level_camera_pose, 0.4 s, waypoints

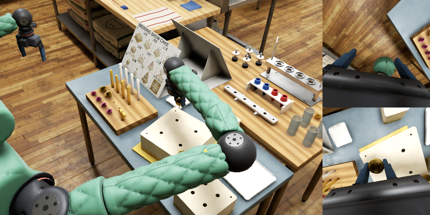R 95 933 1101, 17 98 13, 59 0 -81, 38. L -643 881 1388, 0 100 0, 95 0 -32, 110. Base. Camera 1151, 1 66 75, 100 -1 0
R524733525517598513559500419038 L339720597500600500595500468110 B500500500

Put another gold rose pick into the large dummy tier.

R558739505517598512559500419030
